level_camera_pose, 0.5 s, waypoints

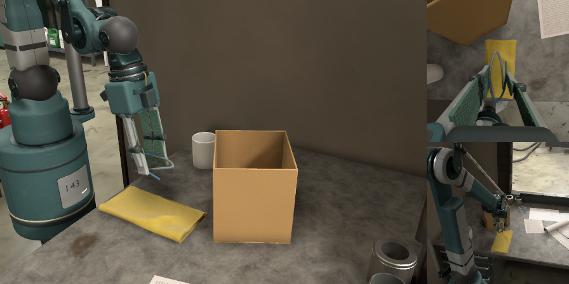R -158 473 867, 16 98 -9, -50 0 -87, 44. Camera 622, 0 44 90, 100 0 0
R460618467516598491450500413044

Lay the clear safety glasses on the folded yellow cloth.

R460640467515598491450500413034
